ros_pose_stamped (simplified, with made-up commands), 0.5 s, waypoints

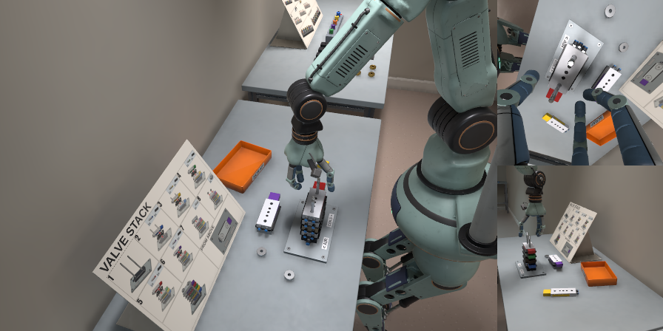R 324 154 184, -1 0 -100, 100 -1 -1, 52, tips 0 -75 147, 12 7 147, -12 7 147. Base. Camera 208 827 887, 27 -68 -68, -95 -31 -6
pose: {position: {x: 0.3242, y: 0.1544, z: 0.1840}, orientation: {x: -0.710, y: -0.704, z: 0.001, w: 0.004}}
gripper: {position: 0.0521}
thumb: {thumb_x: 0.0000, thumb_y: -0.0749, thumb_z: 0.1465}
index: {index_x: 0.0118, index_y: 0.0070, index_z: 0.1470}
middle: {middle_x: -0.0117, middle_y: 0.0068, middle_z: 0.1468}
base: {forward: 0.0000, left: 0.0000, turn_left: 0.000}

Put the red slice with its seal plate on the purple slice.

pose: {position: {x: 0.3160, y: 0.1542, z: 0.1089}, orientation: {x: -0.710, y: -0.704, z: 0.004, w: 0.005}}
gripper: {position: 0.0520}
thumb: {thumb_x: 0.0000, thumb_y: -0.0746, thumb_z: 0.1466}
index: {index_x: 0.0114, index_y: 0.0075, index_z: 0.1471}
middle: {middle_x: -0.0116, middle_y: 0.0076, middle_z: 0.1469}
